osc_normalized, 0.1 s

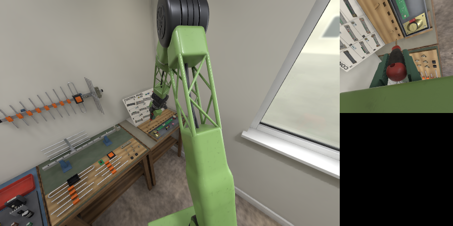R 789 99 207, 37 25 -90, -86 -29 -43, 33. Base. Camera 25 170 760, 79 -23 -56, -28 -96 0

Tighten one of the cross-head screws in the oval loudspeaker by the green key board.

[0.008, 0.001, -0.002, -0.032, 0.004, 0.054, 0.99, 0.000, 0.000, 0.000]
